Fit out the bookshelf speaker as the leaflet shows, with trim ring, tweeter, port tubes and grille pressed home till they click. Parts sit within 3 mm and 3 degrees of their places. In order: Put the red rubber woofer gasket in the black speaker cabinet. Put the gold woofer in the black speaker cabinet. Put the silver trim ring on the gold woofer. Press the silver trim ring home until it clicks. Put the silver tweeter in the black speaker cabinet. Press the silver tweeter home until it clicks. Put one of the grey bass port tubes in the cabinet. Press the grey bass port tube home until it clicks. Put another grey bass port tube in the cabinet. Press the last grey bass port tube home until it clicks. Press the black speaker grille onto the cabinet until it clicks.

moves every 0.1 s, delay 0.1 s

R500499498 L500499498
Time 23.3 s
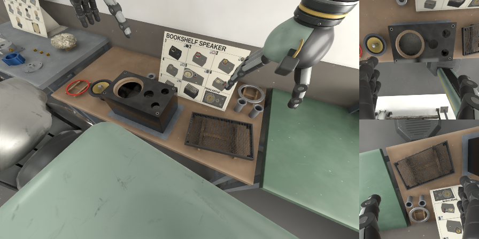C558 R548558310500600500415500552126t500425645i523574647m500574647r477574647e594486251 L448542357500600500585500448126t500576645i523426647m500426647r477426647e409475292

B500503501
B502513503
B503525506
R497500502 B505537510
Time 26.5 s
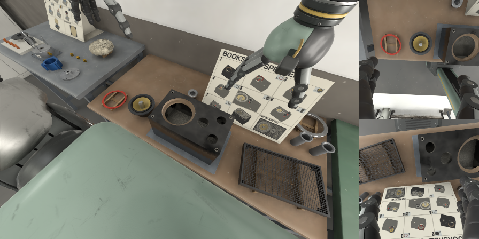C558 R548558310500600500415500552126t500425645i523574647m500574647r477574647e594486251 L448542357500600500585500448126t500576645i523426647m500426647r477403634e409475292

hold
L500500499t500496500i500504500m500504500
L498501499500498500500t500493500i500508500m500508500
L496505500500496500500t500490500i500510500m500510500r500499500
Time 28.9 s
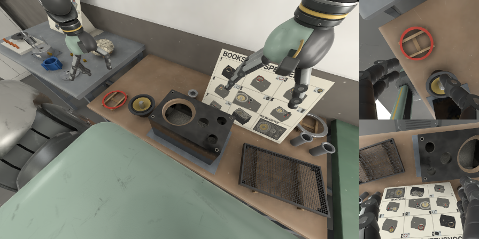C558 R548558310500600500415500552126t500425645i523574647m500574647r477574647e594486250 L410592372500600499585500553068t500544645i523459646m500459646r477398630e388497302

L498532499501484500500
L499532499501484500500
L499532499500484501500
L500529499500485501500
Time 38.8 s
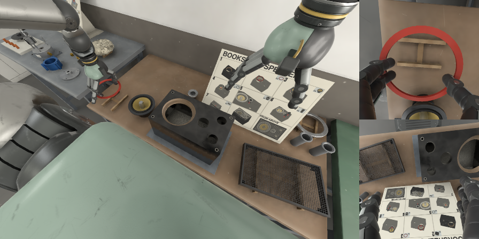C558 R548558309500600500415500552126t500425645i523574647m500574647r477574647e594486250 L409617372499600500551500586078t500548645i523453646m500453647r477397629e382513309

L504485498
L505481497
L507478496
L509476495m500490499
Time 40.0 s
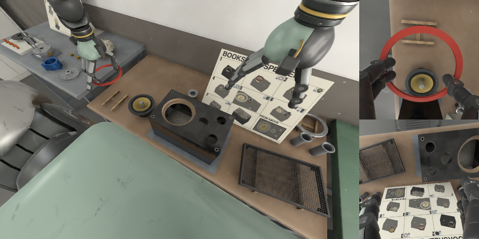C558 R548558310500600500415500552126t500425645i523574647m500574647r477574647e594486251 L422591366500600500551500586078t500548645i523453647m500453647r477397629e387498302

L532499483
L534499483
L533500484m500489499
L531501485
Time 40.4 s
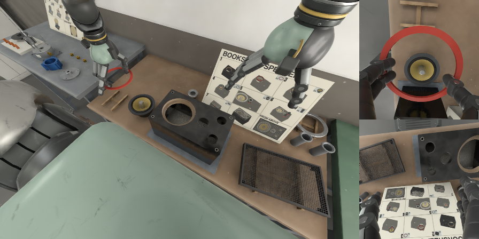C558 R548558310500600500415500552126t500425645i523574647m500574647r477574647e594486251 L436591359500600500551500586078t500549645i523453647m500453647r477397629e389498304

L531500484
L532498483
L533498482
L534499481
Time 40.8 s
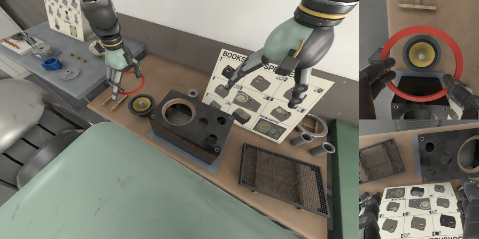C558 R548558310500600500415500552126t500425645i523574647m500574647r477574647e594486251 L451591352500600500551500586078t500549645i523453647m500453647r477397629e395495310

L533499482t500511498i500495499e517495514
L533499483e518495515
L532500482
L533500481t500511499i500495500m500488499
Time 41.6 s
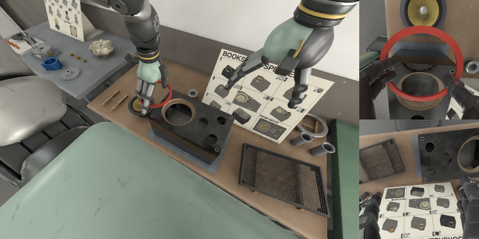C558 R548558310500600500415500552126t500425645i523574647m500574647r477574647e594486251 L478591338499600500551500586078t500549644i523453646m500453647r477397629e411488319

L529500486499500499500e522506520
L528501486e524504517
L524503488e522506517
L519506489e519510518
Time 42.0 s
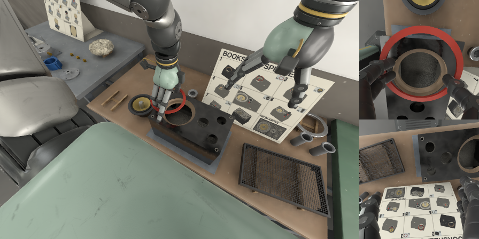C558 R548558310500600500415500552126t500425645i523574647m500574647r477574647e594486250 L491592332500600500551500586078t500549644i523453646m500453647r477397629e421490327

L513509492e515511517
L509510494m500487499e513509513
L506510495t500512500e510508510
L505509495e508509509
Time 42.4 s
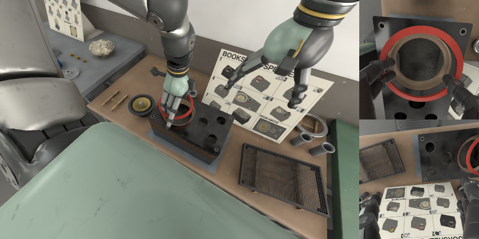C558 R548558310500600500415500552126t500425645i523574647m500574647r477574647e594486251 L498596328500600500551500586078t500549644i523453646m500453647r477397629e429495335

L503506496e505509508
L502503498i500495500e503508507
hold
Lt500511499
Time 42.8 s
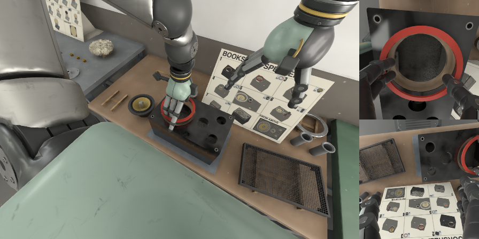C558 R548558309500600500415500552126t500425645i523574647m500574647r477574647e594486251 L499599328500600500551500586078t500549645i523453646m500453647r477397629e430498337

L500499498
hold
Lt500511498
hold
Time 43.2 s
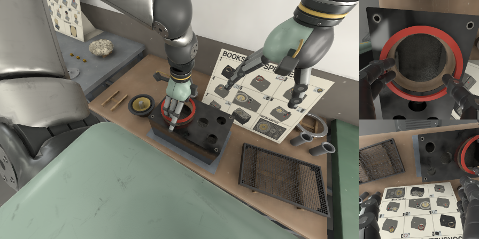C558 R548558309500600500415500552126t500425645i523574647m500574647r477574647e594486251 L499599327500600500551500586078t500548645i523453647m500453647r477397629e430498338

L500502499i500495500m500486498
L501504499
L501505499
L501506498
L501506497
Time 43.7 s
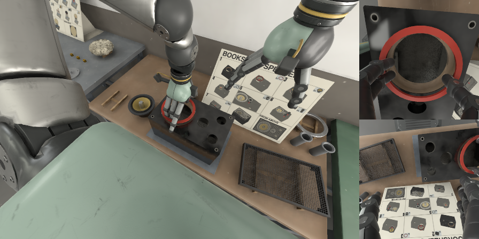C558 R548558310500600500415500552126t500425645i523574647m500574647r477574647e594486251 L499601328500600500551500586078t500548645i523452647m500453647r477397629e431498338

L500505498
L500503499
L500502499m500487499
Lt500512499
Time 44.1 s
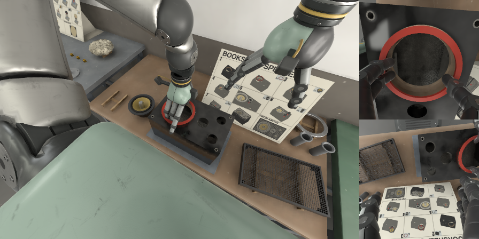C558 R548558309500600500415500552126t500425645i523574647m500574647r477574647e594486251 L500603327500600499551500586078t500548645i523452647m500452646r477397629e433499339

Li500496500
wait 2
L500500499
L500501499
L500501499t500513499
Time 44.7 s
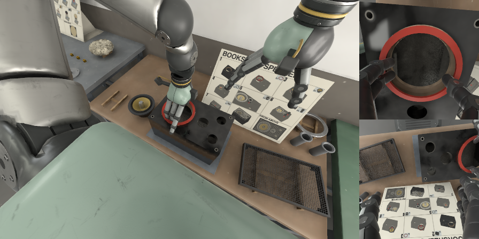C558 R548558309500600500415500552126t500425645i523574647m500574647r477574647e594486251 L500604327500600500551500586078t500548645i523452647m500453647r477397629e433499339

L500502499
L500502499
L500502499i500496500m500487499
L500503499t500512498
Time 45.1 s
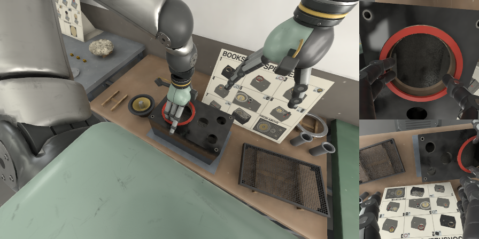C558 R548558309500600500415500552126t500425645i523574647m500574647r477574647e594486251 L499605327500600499551500586078t500548645i523453647m500453647r477397629e433500340

L500503498
L500503498
L500502498i500496499m500487498
L500502499
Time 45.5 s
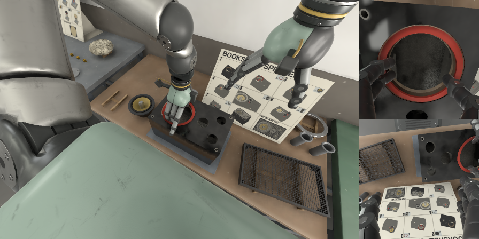C558 R548558309500600500415500552126t500425645i523574647m500574647r477574647e594486251 L499606327500600499551500586078t500548645i523453647m500453647r477397629e434501340

L501502499
L501502499
L501501499
L500501499m500486499
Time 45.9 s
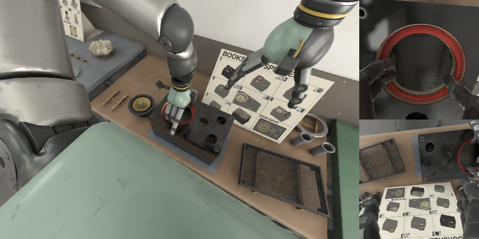C558 R548558309500600500415500552126t500425645i523574647m500574647r477574647e594486251 L500608327500600500551500586078t500549644i523453646m500453646r477397629e434501341

hold
L500499499
Lt500511499
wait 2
Li500495500
Lt500511500m500485499
Lt500506500i500499500m500493499
Lt500498500i500505500m500503500
Lt500494500i500509500m500508500
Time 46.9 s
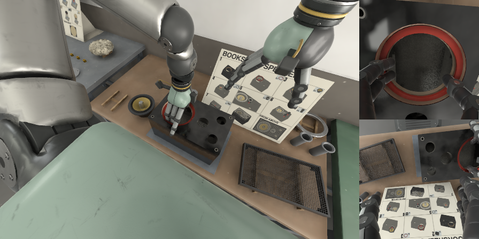C558 R548558309500600500415500552126t500425645i523574647m500574647r477574647e594486251 L500608327500600499551500586078t500548645i523453646m500453647r477397629e434501341

Lt500490500i500511500m500511500
Lt500490500i500505500m500505500
Lt500496500i500505500m500505500
Lt500496500m500503500
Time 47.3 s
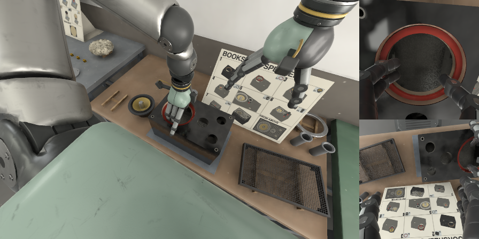C558 R548558309500600500415500552126t500425645i523574647m500574647r477574647e594486251 L500608327500600499551500586063t500541645i523462646m500461647r477397629e434501341

Lt500491499i500509499m500509499r500502502
Lt500499500i500501500m500501500r500500499
Lt500496500i500503500m500503500r500501500
Lt500502501i500497501m500498501r500500499
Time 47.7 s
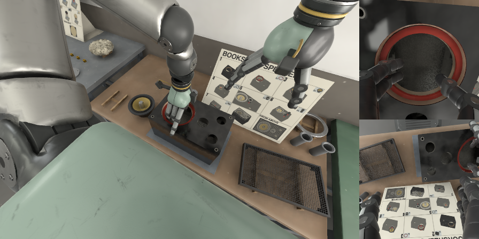C558 R548558309500600500415500552126t500425645i523574647m500574647r477574647e594486251 L500608327500600500551500586051t500535645i523467646m500467646r477398630e434501341

Lt500501500m500499500
Lr500498498
Li500499500
hold
Lr500498498
L500497498
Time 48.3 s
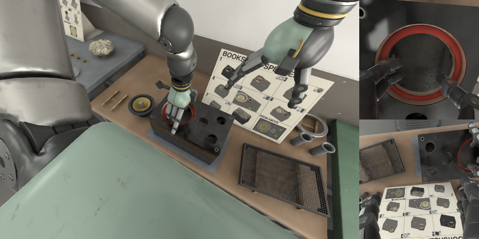C558 R548558309500600500415500552126t500425645i523574647m500574647r477574647e594486251 L500608327500600500551500586055t500537645i523465647m500465647r477403634e434501341

L500492498
L500485499
L499479499
L496475501
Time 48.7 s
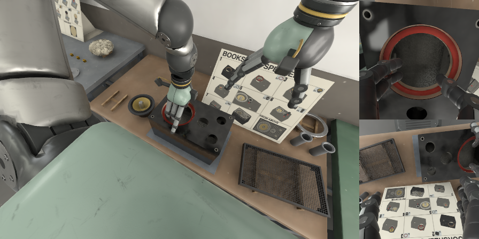C558 R548558309500600500415500552126t500425645i523574647m500574647r477574647e594486251 L499603327500600499551500586055t500537645i523464647m500465647r477405635e433499339

L492474504
L482481510
L471489516e466510494
L465496519
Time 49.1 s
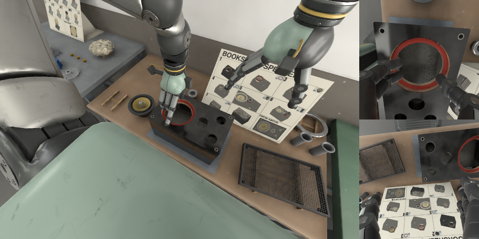C558 R548558310500600500415500552126t500425645i523574647m500574647r477574647e593486251 L494594331500600500551500586055t500537645i523464647m500465647r477405635e424497335

L461499521e463511488
L460499521e466505482
L460499521e469501478
L462499521e476496477
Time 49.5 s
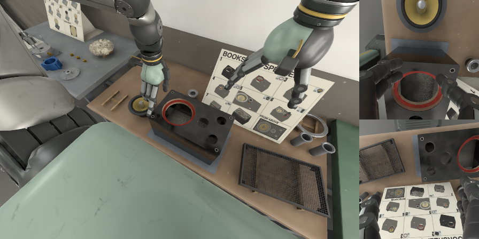C558 R548558309500600500415500552126t500425645i523574647m500574647r477574647e594486250 L477594340501600499551500586055t500537645i523464647m500465647r477405635e407502329

L464499521e481496479
L464499520e484495480
L464499519501499501500e487495480
L468504516e490496485
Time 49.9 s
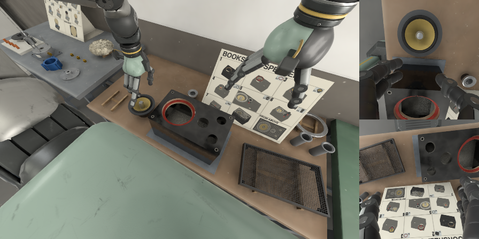C558 R548558310500600500415500552126t500425645i523574647m500574647r477574647e594486251 L461594350501600499551500586055t500537645i523464647m500465647r477405635e396502319

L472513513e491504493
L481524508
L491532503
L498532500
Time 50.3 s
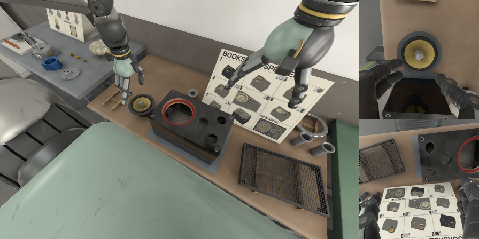C558 R548558310500600500415500552126t500425645i523574647m500574647r477574647e594486251 L450602355501600499551500586055t500537645i523464647m500465647r477405635e392504316

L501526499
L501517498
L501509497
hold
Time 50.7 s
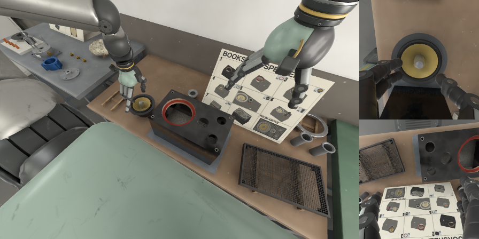C558 R548558309500600500415500552126t500425645i523574647m500574647r477574647e594486250 L450613355500600499551500586055t500537645i523464647m500465647r477405635e392509320

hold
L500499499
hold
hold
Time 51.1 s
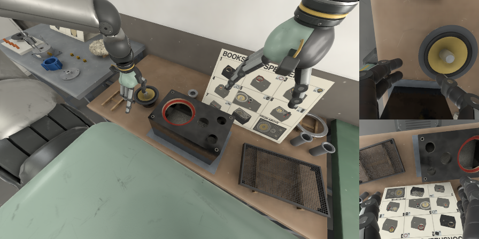C558 R548558309500600500415500552126t500425645i523574647m500574647r477574647e594486250 L450613355500600500551500586055t500537645i523464647m500465647r477405635e392510321

L501499503t500499500i500502500m500501500r500493494
L503499508t500495500i500505500m500505500
L504500515
L504501521t500495500i500505500m500505500
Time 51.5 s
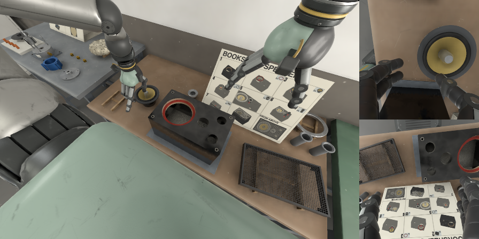C558 R548558310500600500415500552126t500425645i523574647m500574647r477574647e594486251 L451613358500600500551500586051t500535645i523467647m500467647r477401633e393509322

L505501523t500495500i500505500m500505500
L505502523t500495500i500505500m500505500
L505506519501500500500t500499500i500501500m500501500
L504510513t500493499i500506499m500505499r500499499
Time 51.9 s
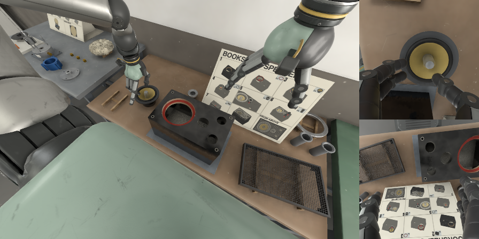C558 R548558309500600500415500552126t500425645i523574647m500574647r477574647e594486250 L453615369500600500551501586040t500530645i523472647m500473647r477400631e401508328

L503511508t500499500i500502500m500501500r500497498
L501510504t500496499i500503499m500503499r500498498
L501506501t500500501i500499500m500500501r500497497
L500501499
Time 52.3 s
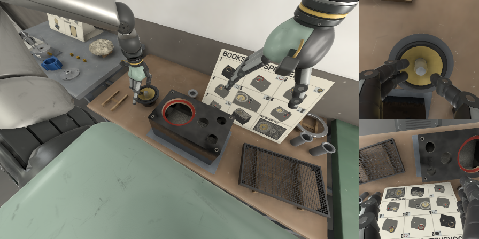C558 R548558309500600500415500552126t500425645i523574647m500574647r477574647e594486250 L454620372500600500551500586035t500527644i523475646m500475646r477399630e403509331

Lr500499499
hold
hold
L501501499
L501503499
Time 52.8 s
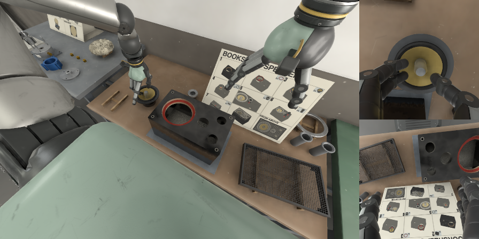C558 R548558309500600500415500552126t500425645i523574647m500574647r477574647e594486250 L454620372500600500551500586036t500528645i523474646m500474647r477397629e403509331

L501504499
L501504499
L501504499
L501504499
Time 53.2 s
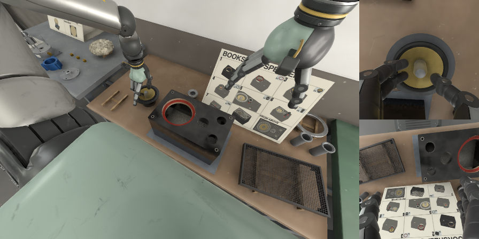C558 R548558309500600500415500552126t500425645i523574647m500574647r477574647e594486250 L454622372500600500551500586036t500528645i523474646m500474647r477397629e404510332

L500505499
L499505499
L499504498
L500504498
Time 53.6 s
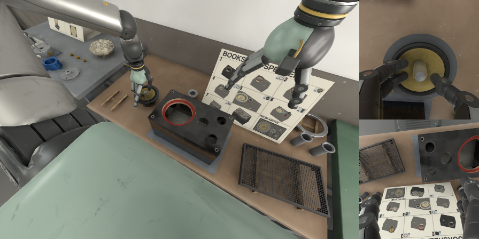C558 R548558309500600500415500552126t500425645i523574647m500574647r477574647e594486250 L454625372500600500551500586036t500528645i523474646m500474647r477397629e404511333

L501505498
L501505499
L501504499
L500505499
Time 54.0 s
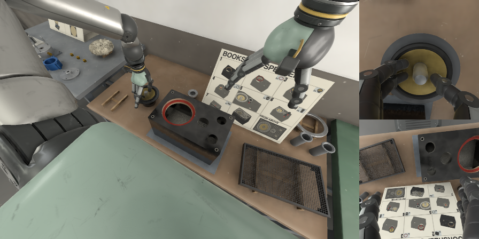C558 R548558309500600500415500552126t500425645i523574647m500574647r477574647e594486250 L454627372500600500551500586036t500528645i523475646m500474647r477397629e405512334

L499505498
L499498499t500501500i500496502
L499498499
Li500495502
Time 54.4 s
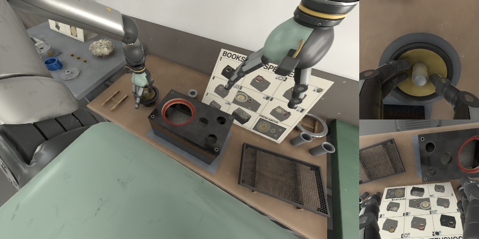C558 R548558310500600500415500552126t500425645i523574647m500574647r477574647e594486251 L454627372500600500551500586035t500527645i523477645m500474647r477397629e405512335

Li500495502
hold
Li500494502
Lt500497500i500500501m500504500
L499500498t500494500i500504501m500506500
Li500505500
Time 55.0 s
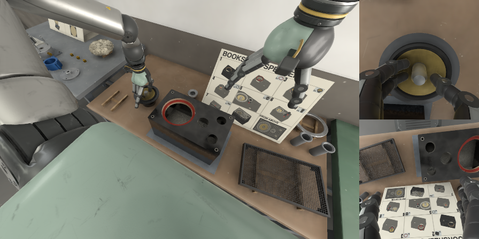C558 R548558309500600500415500552126t500425645i523574647m500574647r477574647e594486251 L454627372500600500551500586032t500526645i523477647m500477647r477397629e405512334

L499500498t500494500i500505500m500506500
Lt500494500i500505500m500506500
Lt500499499i500505500m500506499
Li500505500m500502499
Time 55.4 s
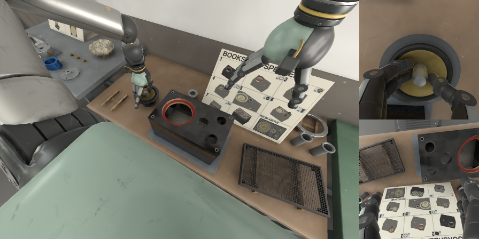C558 R548558309500600500415500552126t500425645i523574647m500574647r477574647e594486250 L454627372500600500551500586023t500522646i523483647m500482647r477397629e405512334

Lt500500499i500505500m500501499
Li500505500
Lt500499500i500505500
Li500505500
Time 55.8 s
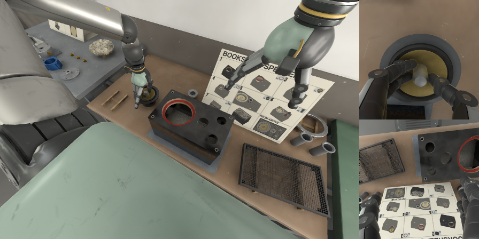C558 R548558309500600500415500552126t500425645i523574647m500574647r477574647e594486250 L454627372500600500551500586024t500523645i523489647m500482647r477397629e405512334

Li500505500
Li500505500
Lt500492498i500505498m500506498r500501501
Lt500481493i500512494m500515495r500505505
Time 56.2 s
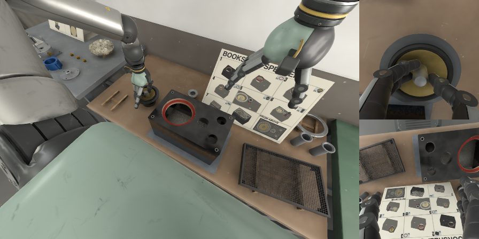C558 R548558309500600500415500552126t500425645i523574647m500574647r477574647e594486250 L454627372500600500551500586024t500523645i523494647m500482647r477397629e405512334

Lt500471486i500518489m500522490r500506505
Lt500471486i500517490m500524490r500506505
Lm500526488r500506505
L500499499500500500500i500505498m500529487r500506505
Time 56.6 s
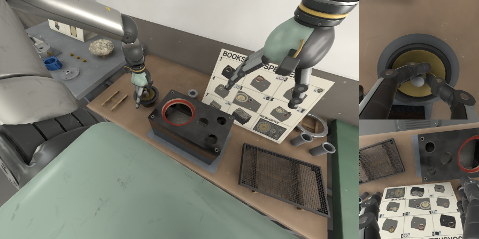C558 R548558309500600500415500552126t500425645i523574647m500574647r477574647e594486250 L454627372500600500551500586019t500517644i523512636m500481647r477404635e405512334

Li500501500r500507505
Li500500501
hold
Lm500530487r500504502
Lr500505503
hold
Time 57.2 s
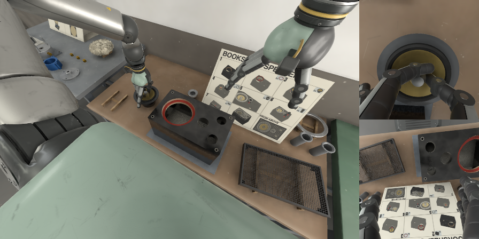C558 R548558309500600500415500552126t500425645i523574647m500574647r477574647e594486250 L454628372500600499551501586019t500517644i523513637m500481647r477411640e405512334

Lt500476488r500505503
hold
hold
hold
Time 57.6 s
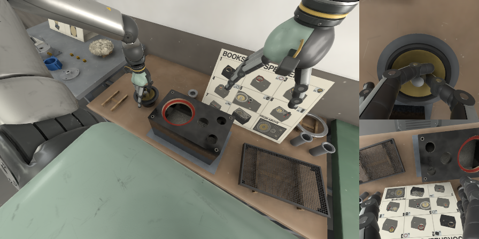C558 R548558309500600500415500552126t500425645i523574647m500574647r477574647e594486250 L454628372500600499551501586019t500517644i523513637m500481647r477417643e405512334

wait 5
Lr500491494
Lr500486491
Lr500485490
Lr500486490
Lr500490492
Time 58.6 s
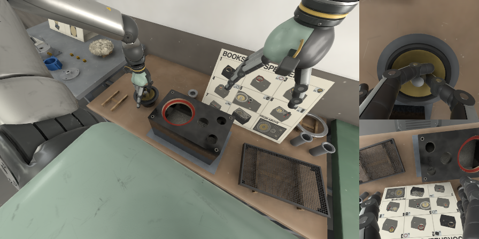C558 R548558309500600500415500552126t500425645i523574647m500574647r477574647e594486250 L454628372500600499551501586019t500517644i523513637m500481647r477405635e405512334

hold
hold
hold
hold
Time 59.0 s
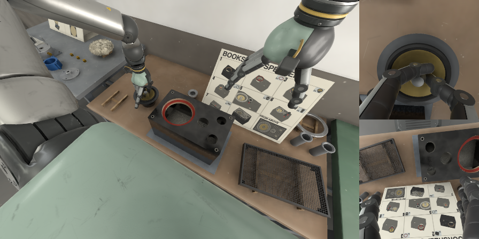C558 R548558309500600500415500552126t500425645i523574647m500574647r477574647e594486250 L454628372500600499551501586019t500517644i523513637m500481647r477397629e405512334

L499496498
L499492498
L500489499
L502485499
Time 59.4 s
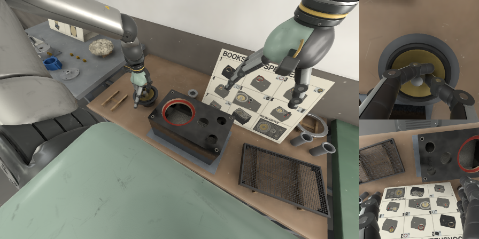C558 R548558309500600500415500552126t500425645i523574647m500574647r477574647e594486250 L454626372500600499551501586019t500516644i523513637m500479648r477397628e405512334

L503483498
L502484498
L501483499
L500486499
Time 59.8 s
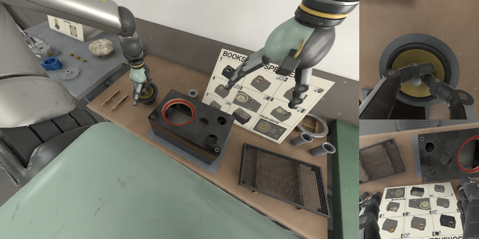C558 R548558309500600500415500552126t500425645i523574647m500574647r477574647e594486250 L454621372500600500551500586019t500515643i523513637m500479648r477397628e404510332

hold
hold
hold
hold
